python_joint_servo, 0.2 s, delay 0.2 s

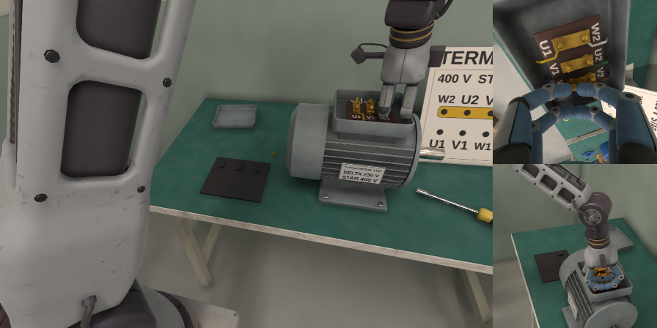R joints 36 24 94 -4 49 -19, 802 -375 229, 15 -18 -97, 96 -23 19, 5, tips 19 -11 130, 18 10 130, -18 6 129, -18 -6 129. Torso joints 305. Base. Camera 275 -214 535, 70 23 -68, 25 -96 -7
arm.servo_j([0.631, 0.421, 1.643, -0.073, 0.853, -0.340])
arm.gripper.move(0.005)
arm.move_thumb(0.019, -0.011, 0.130)
arm.move_index(0.018, 0.010, 0.130)
arm.move_middle(-0.018, 0.006, 0.129)
arm.move_ring(-0.018, -0.006, 0.129)
torso.move(0.305)
base.move(0.000, 0.000, 0.000)

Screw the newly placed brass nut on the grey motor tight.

arm.servo_j([0.602, 0.470, 1.558, -0.154, 1.010, 0.000])
arm.gripper.move(0.000)
arm.move_thumb(0.019, -0.008, 0.128)
arm.move_index(0.018, 0.005, 0.128)
arm.move_middle(-0.018, 0.003, 0.128)
arm.move_ring(-0.018, -0.003, 0.128)
